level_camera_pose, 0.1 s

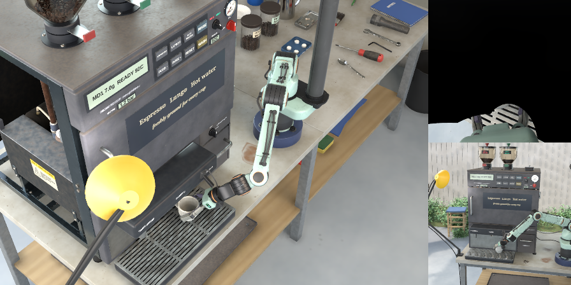R -70 1317 1078, -75 65 12, 17 0 99, 58. Camera 1398, 0 70 72, 100 -1 0
R483829519425565512517500599058

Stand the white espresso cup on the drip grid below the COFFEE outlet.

R479829513425565512516500599044
